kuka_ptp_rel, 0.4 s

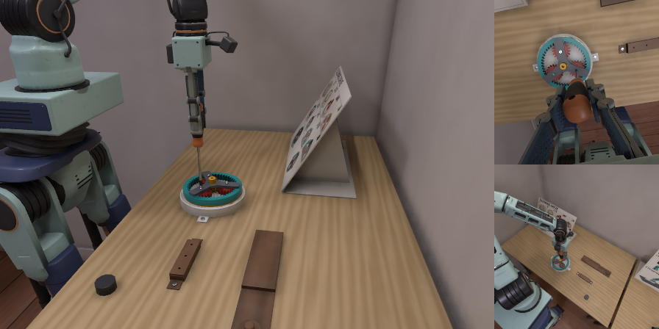R joints -73 50 -84 137 64 58 120, 348 30 221, 0 0 -100, 10 -99 0, 31. Torso joints 450. Base. Camera 600 -701 466, -17 89 -42, 98 19 -1

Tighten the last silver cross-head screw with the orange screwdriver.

PTP_REL {A1 1.58, A2 -9.36, A3 5.43, A4 -0.07, A5 -7.54, A6 -8.11, A7 -40.98}
GRIP(20.1)
